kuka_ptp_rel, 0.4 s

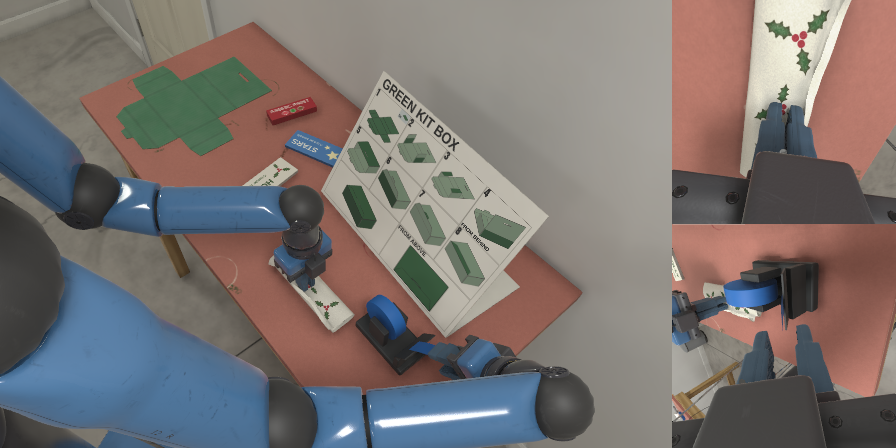R joints 33 19 77 38 -115 -29, 481 -329 146, 2 65 -76, 12 -76 -64, 23. L joints -35 12 76 0 -89 -53, 428 -31 31, -1 0 -100, -100 -3 1, 6. Torso joints 844. Camera 164 -470 919, 36 46 -81, 79 -61 0

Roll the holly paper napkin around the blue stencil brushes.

R: PTP_REL {A1 -0.54, A2 2.66, A3 -5.24, A4 -0.02, A5 0.74, A6 3.16}
L: GRIP(8.0)
